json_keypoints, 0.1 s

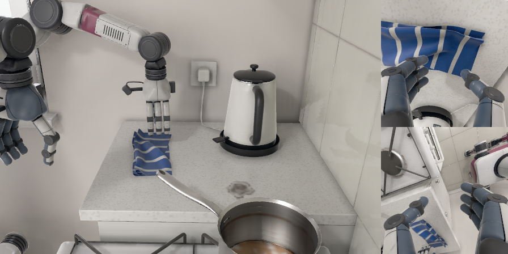R 508 -174 1063, 0 0 -100, -96 27 0, 60, tips 0 -40 145, 23 38 147, 0 38 147, -23 38 147. L 723 178 973, 0 -1 -100, -16 99 -1, 60, tips 0 40 145, 23 -38 147, 0 -38 146, -23 -38 146. Camera 843 -807 1416, -2 91 -41, 100 2 0
{"right": {"points": [507.4, -174.2, 1182.8, 545.9, -185.0, 1062.8, 469.2, -163.4, 1062.7], "thumb": [0.0, -39.7, 144.6], "index": [23.0, 37.7, 146.8], "middle": [0.0, 37.7, 146.7], "ring": [-23.0, 38.1, 146.6]}, "left": {"points": [723.1, 179.1, 1092.6, 716.9, 217.5, 972.3, 730.0, 138.6, 973.0], "thumb": [0.0, 40.0, 145.1], "index": [23.0, -37.9, 146.7], "middle": [0.0, -37.7, 146.4], "ring": [-23.0, -38.3, 146.4]}}

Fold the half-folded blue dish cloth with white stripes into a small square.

{"right": {"points": [507.8, -173.9, 1182.5, 546.4, -184.8, 1062.6, 469.5, -163.2, 1062.5], "thumb": [0.0, -39.1, 144.5], "index": [23.0, 37.8, 146.5], "middle": [0.0, 37.8, 146.6], "ring": [-23.0, 37.5, 146.3]}, "left": {"points": [742.8, 188.4, 1082.8, 733.6, 221.5, 961.1, 756.0, 144.7, 964.8], "thumb": [0.0, 39.3, 145.1], "index": [23.0, -37.8, 146.8], "middle": [0.0, -37.0, 146.9], "ring": [-23.0, -38.2, 146.8]}}
